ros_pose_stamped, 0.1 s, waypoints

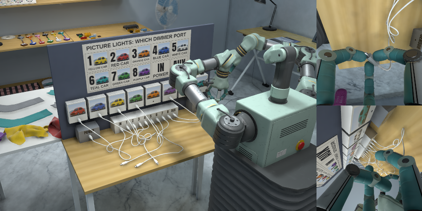R 581 -198 271, 39 56 -73, -91 15 -38, 31, tips 0 29 102, 19 10 146, -18 10 146. L 448 -79 176, 12 6 -99, 91 39 14, 13, tips 0 16 132, 12 -7 132, -12 -7 132. Base. Camera -650 927 924, 76 -46 -47, -51 -86 0
right_pose: {position: {x: 0.5812, y: -0.1977, z: 0.2714}, orientation: {x: -0.650, y: 0.664, z: 0.067, w: 0.362}}
right_gripper: {position: 0.0311}
right_thumb: {thumb_x: 0.0000, thumb_y: 0.0286, thumb_z: 0.1021}
right_index: {index_x: 0.0187, index_y: 0.0101, index_z: 0.1462}
right_middle: {middle_x: -0.0181, middle_y: 0.0103, middle_z: 0.1463}
left_pose: {position: {x: 0.4477, y: -0.0791, z: 0.1758}, orientation: {x: 0.550, y: 0.832, z: 0.060, w: 0.032}}
left_gripper: {position: 0.0129}
left_thumb: {thumb_x: 0.0000, thumb_y: 0.0156, thumb_z: 0.1321}
left_index: {index_x: 0.0119, index_y: -0.0074, index_z: 0.1320}
left_middle: {middle_x: -0.0119, middle_y: -0.0069, middle_z: 0.1318}
base: {forward: 0.0000, left: 0.0000, turn_left: 0.000}

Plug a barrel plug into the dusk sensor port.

right_pose: {position: {x: 0.5809, y: -0.1968, z: 0.2720}, orientation: {x: -0.650, y: 0.664, z: 0.067, w: 0.362}}
right_gripper: {position: 0.0320}
right_thumb: {thumb_x: 0.0000, thumb_y: 0.0285, thumb_z: 0.1019}
right_index: {index_x: 0.0186, index_y: 0.0101, index_z: 0.1463}
right_middle: {middle_x: -0.0180, middle_y: 0.0103, middle_z: 0.1464}
left_pose: {position: {x: 0.4577, y: -0.0709, z: 0.1790}, orientation: {x: 0.616, y: 0.783, z: 0.069, w: 0.049}}
left_gripper: {position: 0.0093}
left_thumb: {thumb_x: 0.0000, thumb_y: 0.0122, thumb_z: 0.1299}
left_index: {index_x: 0.0115, index_y: -0.0052, index_z: 0.1312}
left_middle: {middle_x: -0.0109, middle_y: -0.0047, middle_z: 0.1304}
base: {forward: -0.0001, left: -0.0009, turn_left: 0.000}
